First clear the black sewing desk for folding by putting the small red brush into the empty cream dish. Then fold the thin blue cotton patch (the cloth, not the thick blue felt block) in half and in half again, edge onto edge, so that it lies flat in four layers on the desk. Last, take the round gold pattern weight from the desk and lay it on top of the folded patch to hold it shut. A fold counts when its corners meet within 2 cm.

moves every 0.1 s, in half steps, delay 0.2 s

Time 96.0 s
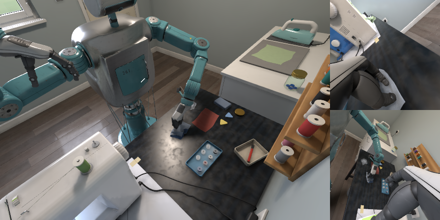C545 R413562349500600500596500528096t515488623i521606624m504606625e359577342 L506671386500600500562500578011t515472624i515435626m507457574e543603469

L495468497
L486466486500496500500
L475468474500492500500
L462468461500488500500
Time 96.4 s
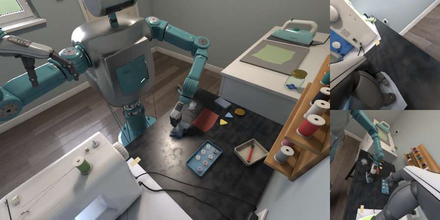C545 R413562349500600500596500528096t515488623i521606624m504606625e359577342 L503667386500600500562500578011t515472624i515435626m507457574e543602469

L457470455500486500500
L464476460500488500500e481484458
L474484472500492500500
L486492486
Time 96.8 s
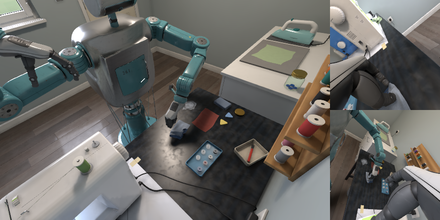C545 R413562349500600500596500528096t515488623i521606624m504606625e359577342 L497661379500600500556500583011t515472624i515435626m507457574e541599462

hold
hold
hold
L516508500500498500500t500502500i500498500
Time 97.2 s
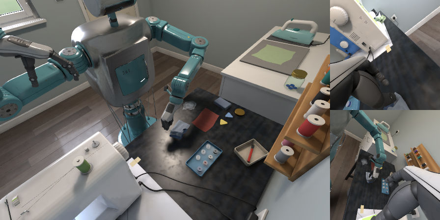C545 R413562349500600500596500528096t515488623i521606624m504606625e358576342 L493658375500600500553500585011t515472624i515435626m507457574e539597458

L534514500500496500500t500508500i500492500
L548520502500494500500t500509500i500491500
L552524501500492500500t500507500
L550526500500492500500
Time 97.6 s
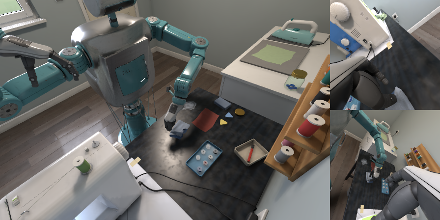C545 R413562349500600500596500528096t515488623i521606624m504606625e358576342 L498660375500600500551500586018t515476624i515430626m507457574e539598459

L543526501500494500500
L526528500
L512528498
L502524499
